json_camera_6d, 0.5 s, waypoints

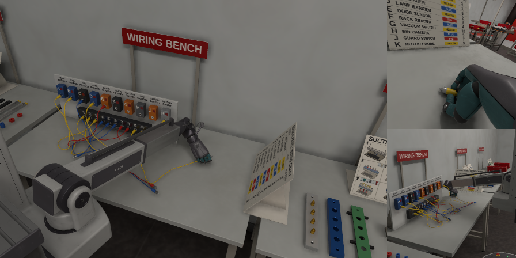R 78 163 1582, 35 64 69, 41 56 -72, 0, tips 18 34 105, 19 60 105, 6 36 87, -9 32 78, -18 32 70. Base. Camera 1047, 6 -81 -58
{"arm": {"position": [0.078, 0.163, 1.582], "rotation": [0.845, -0.531, 0.068, 0.407, 0.555, -0.725], "gripper": 0.000, "thumb": [0.018, 0.034, 0.105], "index": [0.019, 0.060, 0.105], "middle": [0.006, 0.036, 0.087], "ring": [-0.009, 0.032, 0.078], "little": [-0.018, 0.032, 0.070]}, "base": [0.000, 0.000, 0.000]}

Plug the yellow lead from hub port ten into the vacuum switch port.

{"arm": {"position": [0.082, 0.128, 1.557], "rotation": [0.844, -0.532, 0.069, 0.409, 0.554, -0.725], "gripper": 0.000, "thumb": [0.019, 0.036, 0.103], "index": [0.020, 0.056, 0.103], "middle": [0.006, 0.034, 0.081], "ring": [-0.009, 0.030, 0.071], "little": [-0.017, 0.031, 0.065]}, "base": [0.000, 0.000, 0.000]}
